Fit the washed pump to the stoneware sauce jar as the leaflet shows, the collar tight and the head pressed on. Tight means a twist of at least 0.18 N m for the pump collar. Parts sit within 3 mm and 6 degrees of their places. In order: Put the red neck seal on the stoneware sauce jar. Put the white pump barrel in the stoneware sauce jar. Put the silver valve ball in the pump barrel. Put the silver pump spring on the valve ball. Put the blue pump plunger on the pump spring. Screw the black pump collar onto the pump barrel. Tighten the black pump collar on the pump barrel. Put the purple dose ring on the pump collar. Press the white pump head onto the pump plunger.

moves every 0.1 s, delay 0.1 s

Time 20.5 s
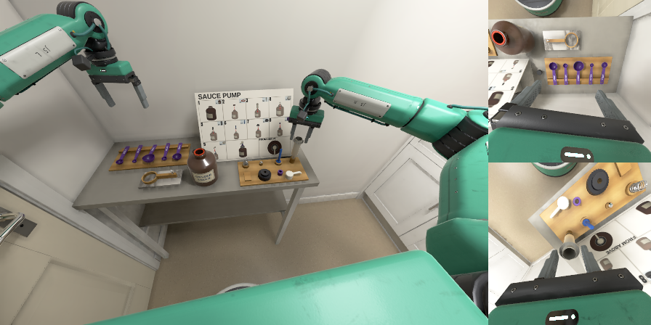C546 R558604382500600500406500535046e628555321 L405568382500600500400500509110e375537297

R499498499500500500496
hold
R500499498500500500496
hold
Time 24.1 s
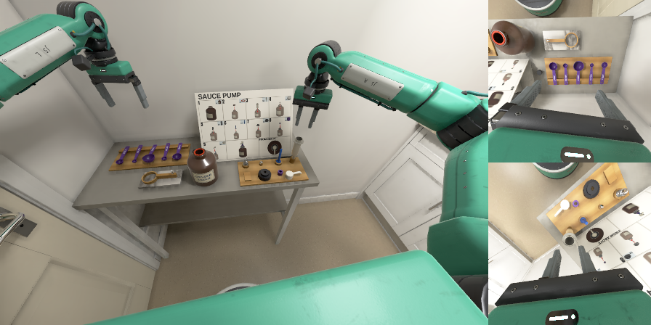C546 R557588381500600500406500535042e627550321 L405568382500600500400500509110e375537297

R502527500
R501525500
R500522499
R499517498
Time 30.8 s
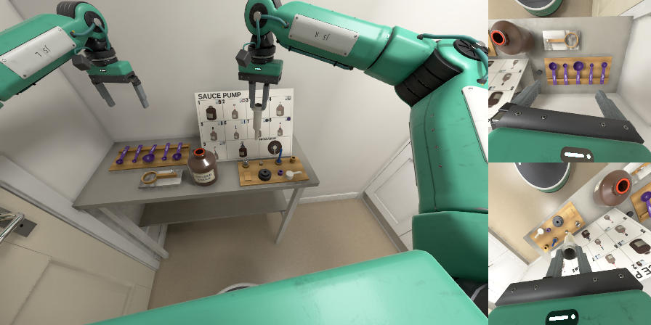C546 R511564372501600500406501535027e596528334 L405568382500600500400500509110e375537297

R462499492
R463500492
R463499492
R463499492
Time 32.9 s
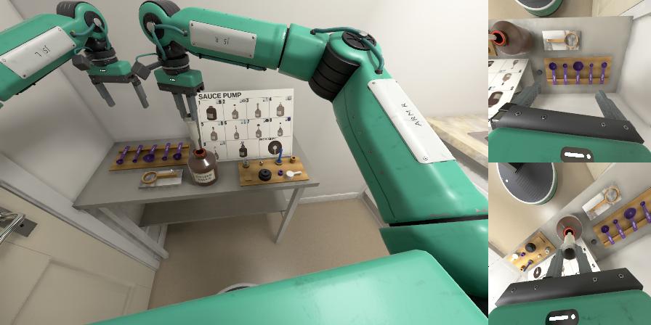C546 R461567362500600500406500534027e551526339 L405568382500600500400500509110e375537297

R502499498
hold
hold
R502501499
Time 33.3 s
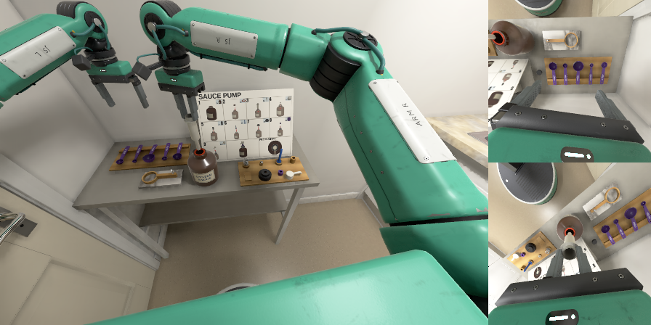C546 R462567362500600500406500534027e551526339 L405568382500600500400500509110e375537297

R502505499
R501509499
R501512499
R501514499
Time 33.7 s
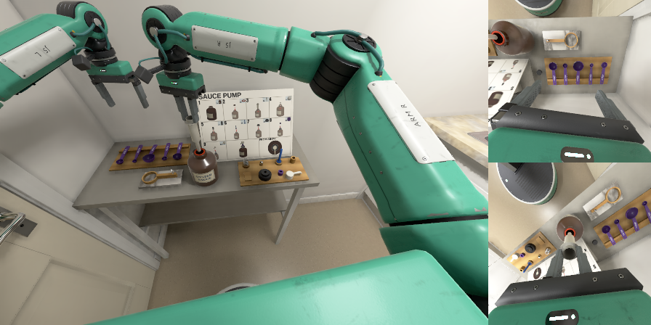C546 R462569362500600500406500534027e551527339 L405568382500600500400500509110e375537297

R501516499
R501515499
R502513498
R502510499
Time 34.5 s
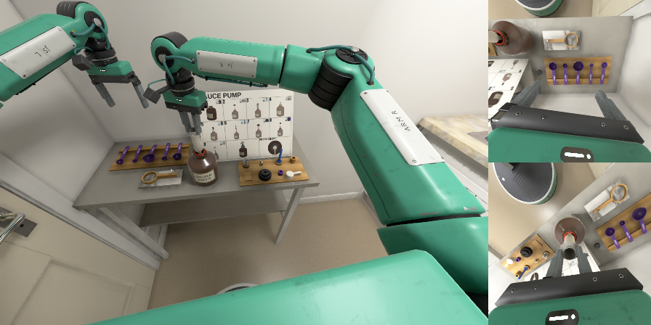C546 R462580362500600500406501534027e552532341 L405568382500600500400500509110e375537297

hold
R502499499
R502501499
R502503499
R502504499
R502505499
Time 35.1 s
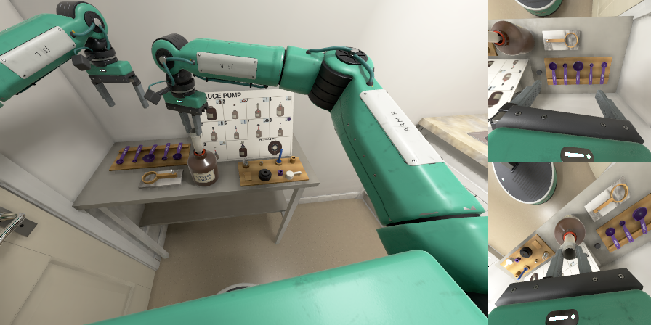C546 R462581362500600500406500534027e552533341 L405568382500600500400500509110e375537297

R502505499
R502505498
R501505498
R501499499
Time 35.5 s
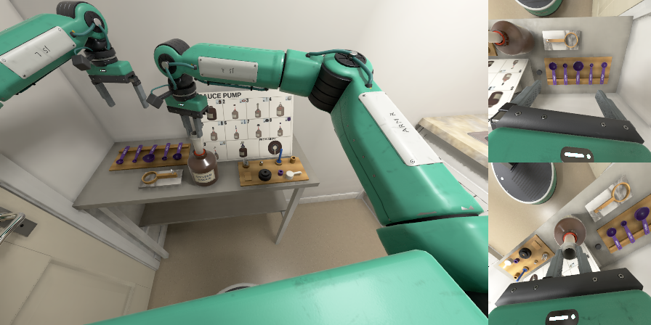C546 R462583362500600500406500535027e553534341 L405568382500600500400500509110e375537297

R501496499
hold
hold
hold
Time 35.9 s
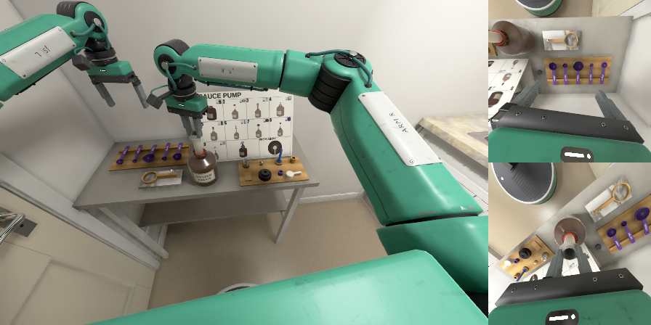C546 R462583362500600500406500534027e553534341 L405568382500600500400500509110e375537297

hold
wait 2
R501500500
R501502500
R501503500
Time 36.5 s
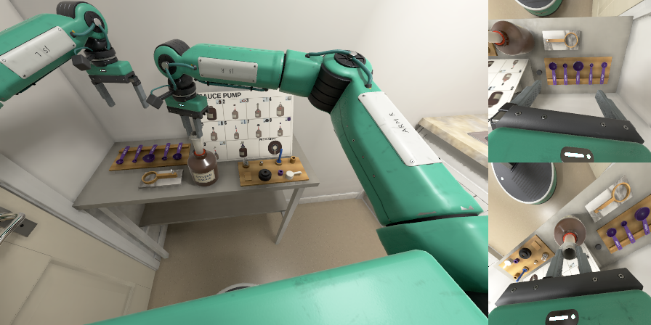C546 R462583362500600500406500534027e553534342 L405568382500600500400500509110e375537297

R502504499
R502505499
R502505499
R501504499
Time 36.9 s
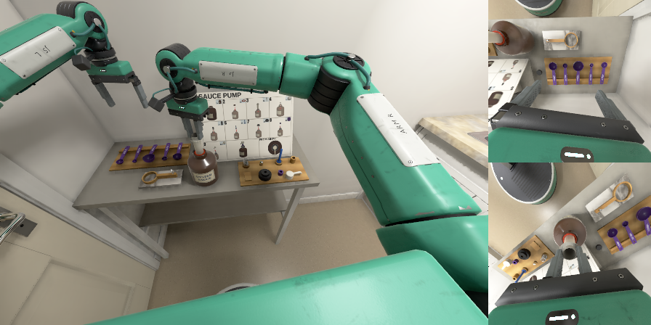C546 R462586362500600500406501534027e553535342 L405568382500600500400500509110e375537297

R501504499
R501505499
R502505499
R502505499
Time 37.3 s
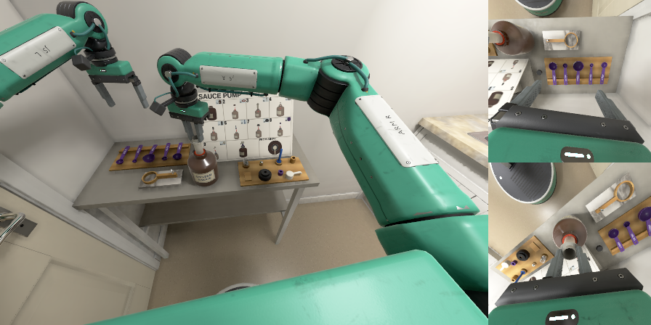C546 R462588362500600500406500534027e553536342 L405568382500600500400500509110e375537297

R502505499
R501505499
R501505499
R501504499
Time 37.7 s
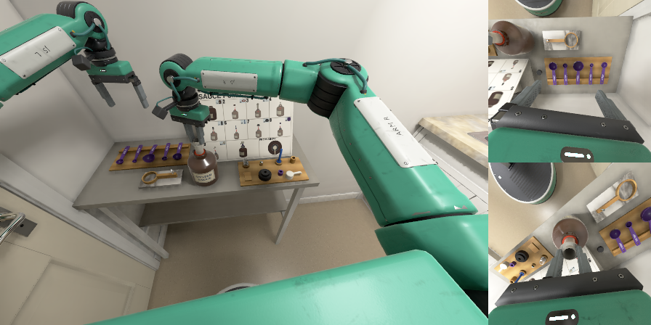C546 R462591362500600500406500534027e553538342 L405568382500600500400500509110e375537297

R502504499
R502504499
R501504499
R501504499
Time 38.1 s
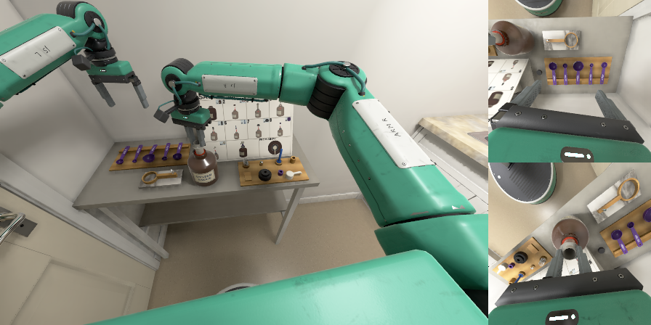C546 R462593362500600500406500535027e553539343 L405568382500600500400500509110e375537297

R501505499
R501505499
R501505499
R501505498
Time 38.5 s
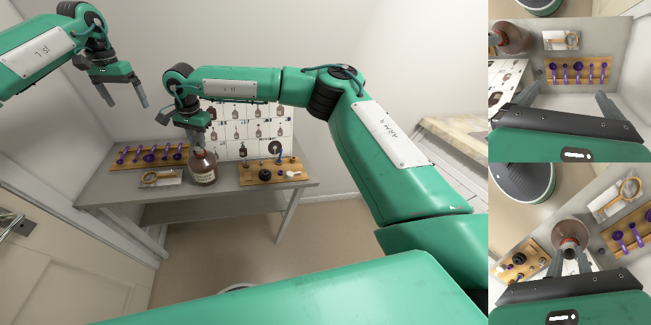C546 R462596362500600500406500535027e553540343 L405568382500600500400500509110e375537297

R501505498
R501504499
R501504499
R502505499
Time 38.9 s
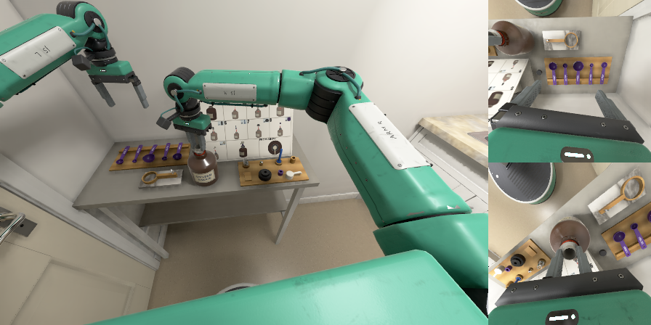C546 R462598362500600500406501535027e553542343 L405568382500600500400500509110e375537297

R502503499
R501501499
hold
R501500499
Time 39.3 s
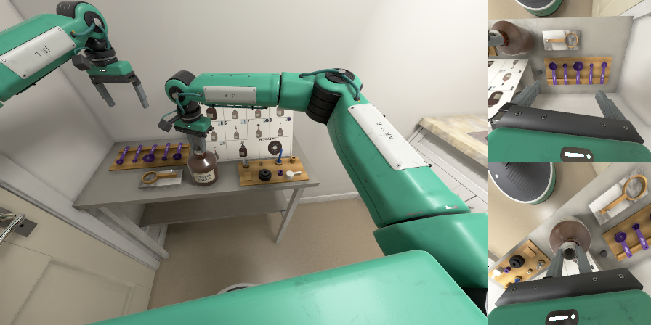C546 R462600362500600500406500534027e553542343 L405568382500600500400500509110e375537297

hold
R502500499
R501500499
R501501500
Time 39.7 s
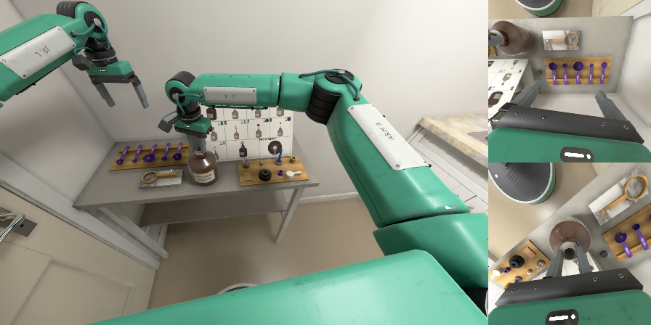C546 R462600362500600500406500534027e553543343 L405568382500600500400500509110e375537297

hold
R502500499
R502501499
hold
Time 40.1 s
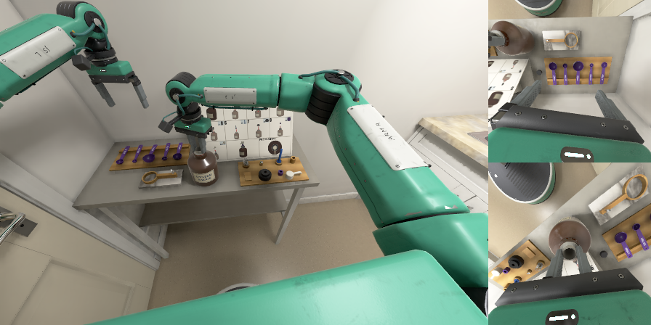C546 R462601362500600500406500535027e553543344 L405568382500600500400500509110e375537297

R502502499
R502499499
hold
R501499499
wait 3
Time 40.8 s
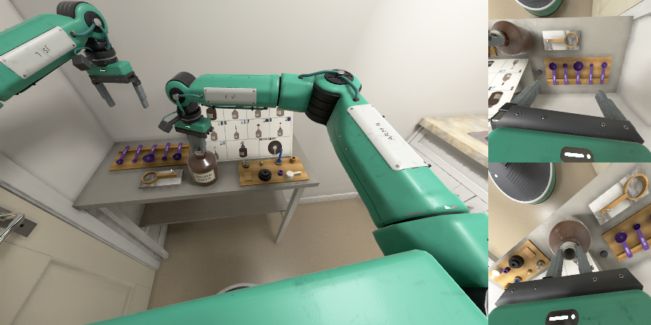C546 R462601362500600500406500535027e553543343 L405568382500600500400500509110e375537297

R501499499500500501514
R501499499500500501511
R502499499
hold
hold
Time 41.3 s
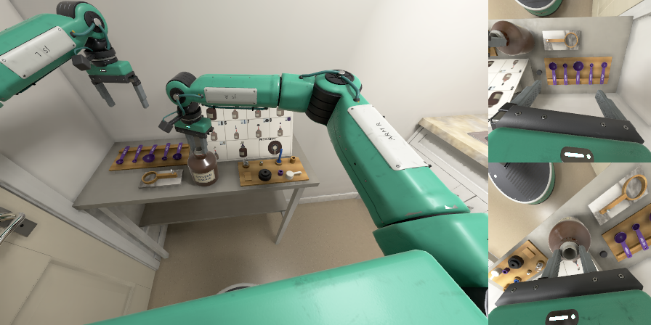C546 R462601362500600500406500535038e554543344 L405568382500600500400500509110e375537297

hold
R501492499
R503485499
R509481500
R517482502
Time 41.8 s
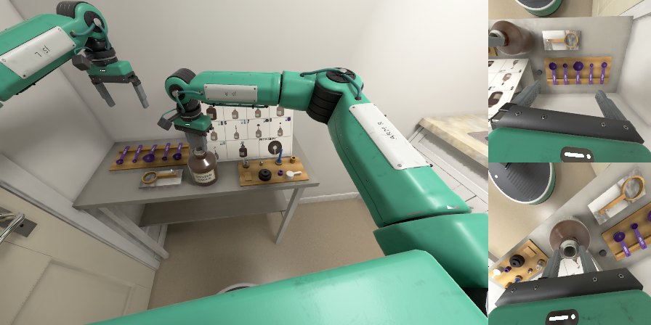C546 R462598362500600500406500535038e554542343 L405568382500600500400500509110e375537297

R529489506
R538497508
R543501510
R542504510
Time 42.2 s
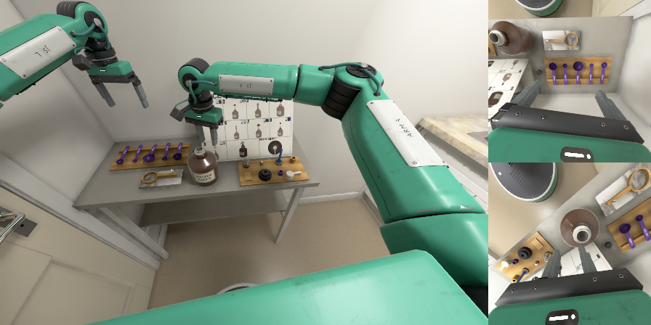C546 R473593365500600500406500535038e565540343 L405568382500600500400500509110e375537297

R541508510
R539512510500500499497
R538515509
R538516509e529507495
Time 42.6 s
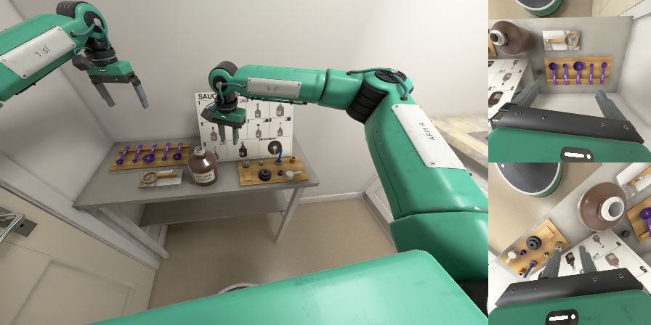C546 R491597369500600500406500535035e580543342 L405568382500600500400500509110e375537297

R539517509
R539517509501499500496
R539518509
R538520508500500500500
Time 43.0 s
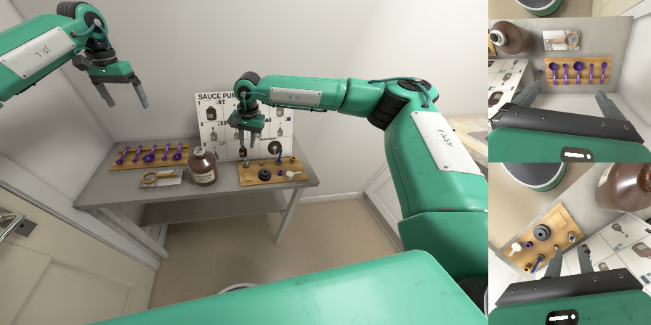C546 R507605374500600500406500534031e594546339 L405568382500600500400500509110e375537297

R529524507
R520529505
R510531502
R504532500
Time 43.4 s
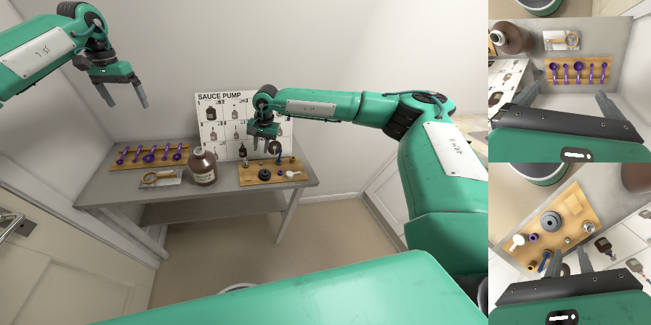C546 R519614377500600500406500534031e604552336 L405568382500600500400500509110e375537297

R502527499
R502519499
R501509499
Re497498501
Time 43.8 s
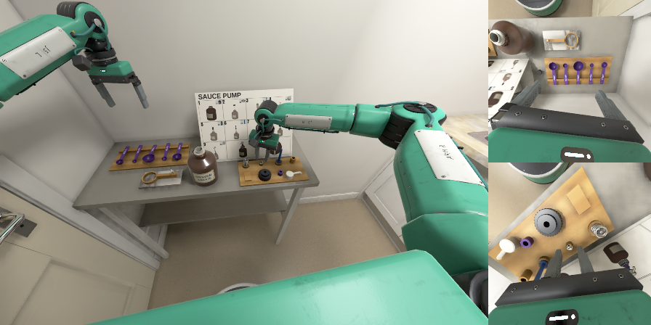C546 R522628377500600500406500534031e604558336 L405568382500600500400500509110e375537297

R500499499
hold
hold
hold
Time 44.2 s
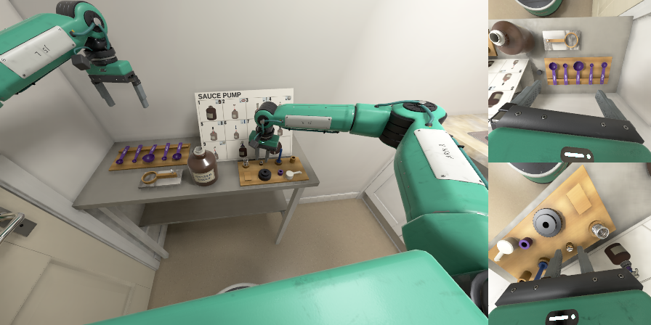C546 R522628378500600500406500534031e604557336 L405568382500600500400500509110e375537297

hold
R499499499
hold
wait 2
R501501499
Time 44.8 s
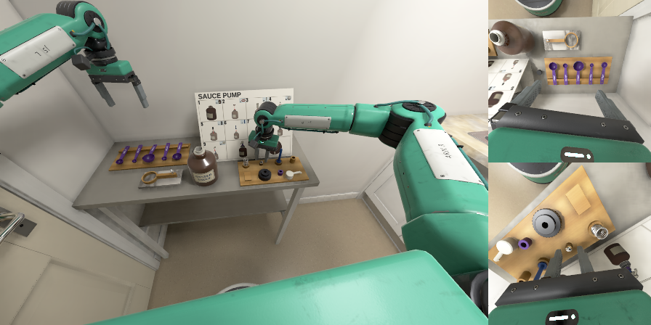C546 R521628378500600500406500534031e604557336 L405568382500600500400500509110e375537297

R501503499
R500505499
R500506499
R500506499
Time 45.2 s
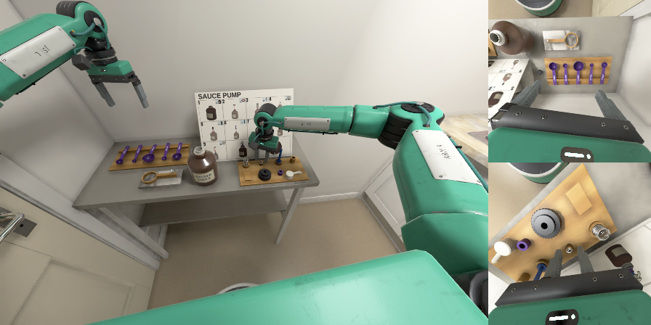C546 R521630378500600500406500534031e604558336 L405568382500600500400500509110e375537297

R501505499
R501504499
R501503499
hold
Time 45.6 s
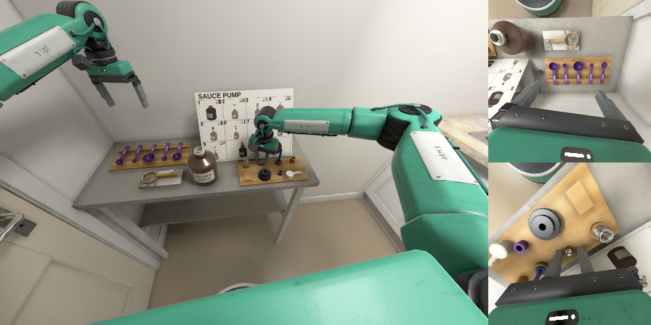C546 R521632378500600500406500534031e604559336 L405568382500600500400500509110e375537297

R500500499
R500500499500500500497
hold
R500499498500500500497
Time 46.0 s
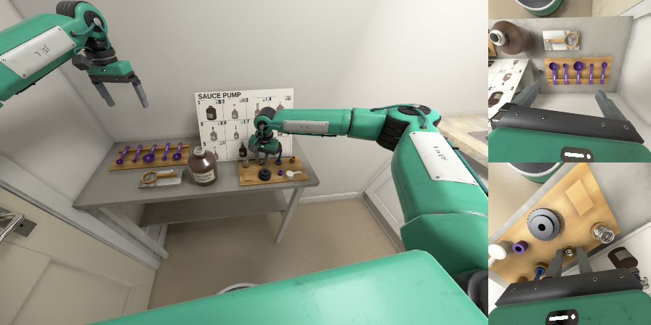C546 R521633378500600500406500534028e604560336 L405568382500600500400500509110e375537297

hold
R500499499500500500497
hold
R501499499500500500497
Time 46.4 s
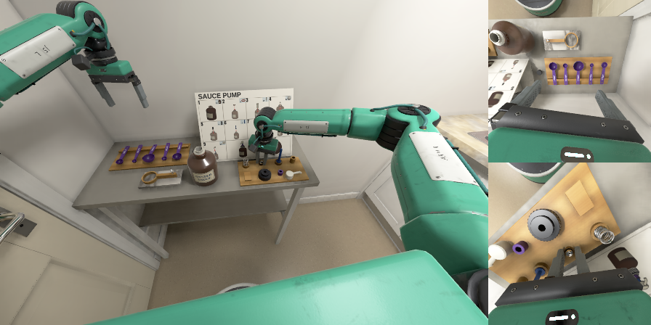C546 R521633377500600500406500534022e604560337 L405568382500600500400500509110e375537297

hold
R500499499500500500497
R500499499
R500499499500500500497
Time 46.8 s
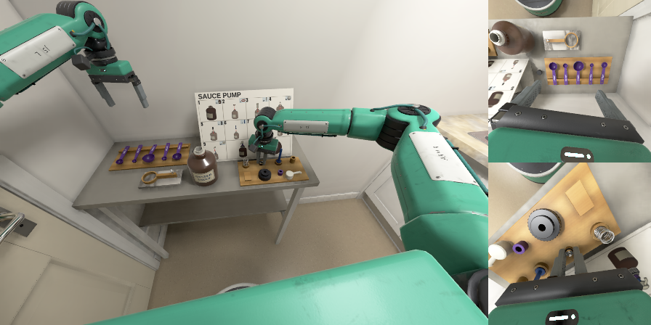C546 R521633377500600500406500534016e603560337 L405568382500600500400500509110e375537297

hold
R500499499500500500497
hold
R501499499501500500497
hold
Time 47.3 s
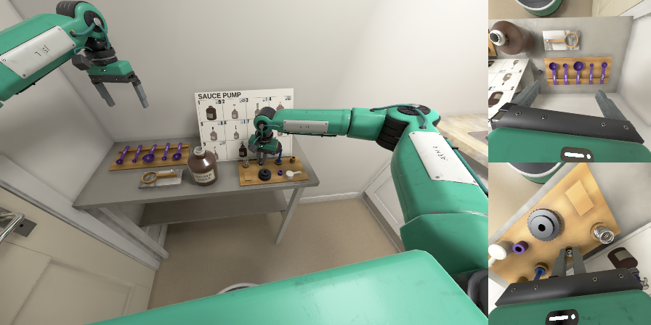C546 R521633377500600500406500534013e603560337 L405568382500600500400500509110e375537297

R501499499500500500500
R500499499
hold
R500498499
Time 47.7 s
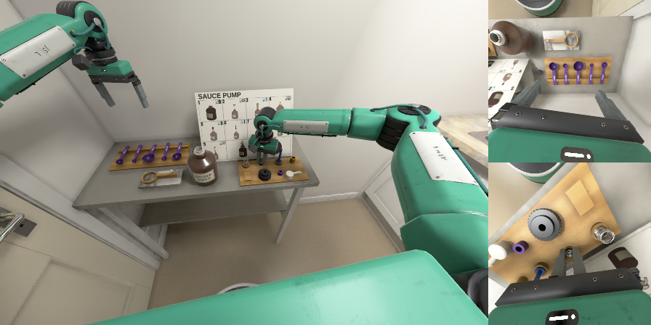C546 R521633377500600500406500534013e604560336 L405568382500600500400500509110e375537297

R500493499
R501486498
R500478498
R499472498
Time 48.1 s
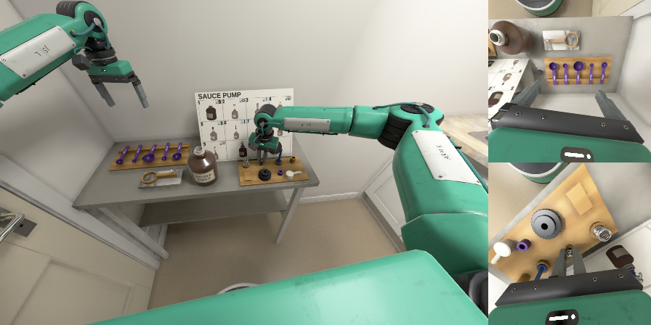C546 R522629377500600500406500534013e604558336 L405568382500600500400500509110e375537297

R494470498
R489470497
R482473495
R477474494
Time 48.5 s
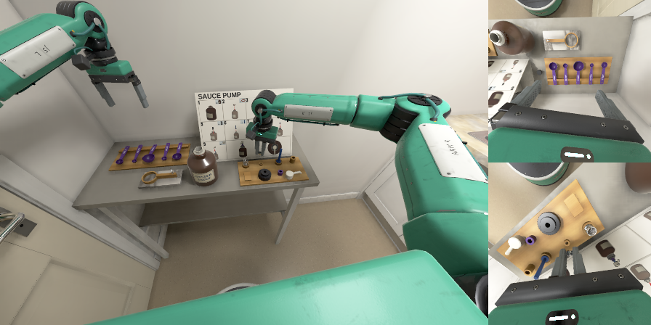C546 R519618377500600500406500534013e603553337 L405568382500600500400500509110e375537297

R475475492
R474475491
R474475492e477486506
R474476492
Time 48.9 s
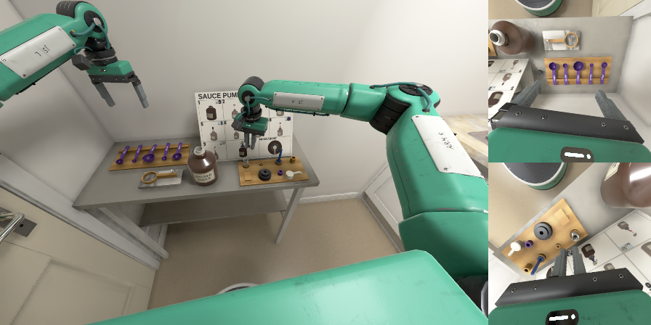C546 R508607374500600500406500534013e595548339 L405568382500600500400500509110e375537297

R474477491
R473478491
R471481491
R469486490
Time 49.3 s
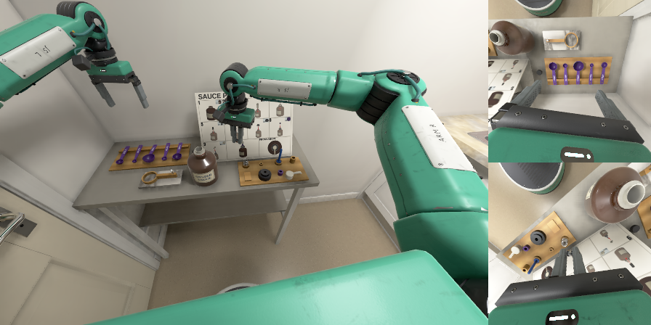C546 R495596370500600500406500534013e585543341 L405568382500600500400500509110e375537297

R467490490
R466493490
R467495489
R467495489
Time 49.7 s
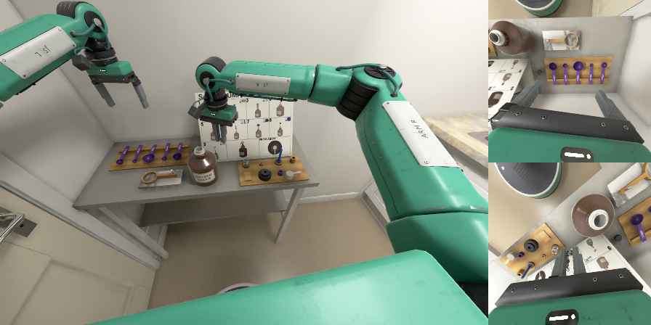C546 R480593366500600500406500534013e572540343 L405568382500600500400500509110e375537297

R467496490e466497500
R469498490e468498499
R475504493e475502499
R484510496
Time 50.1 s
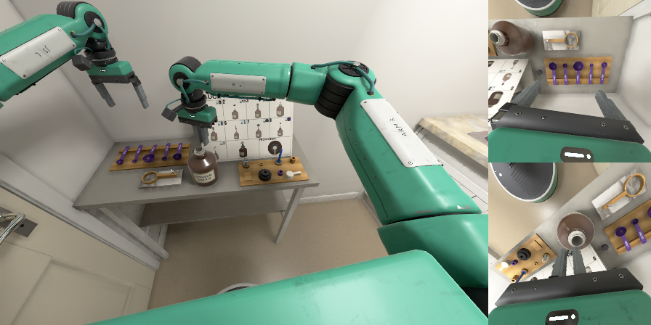C546 R466592362501600500406500534013e558539343 L405568382500600500400500509110e375537297

R492513497
R497512499
R500507499
hold
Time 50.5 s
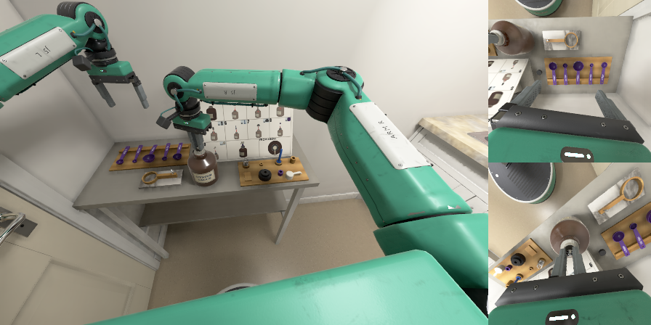C546 R462598362500600500406500534013e553541343 L405568382500600500400500509110e375537297

hold
hold
R501499499
R501499499500500500509
hold
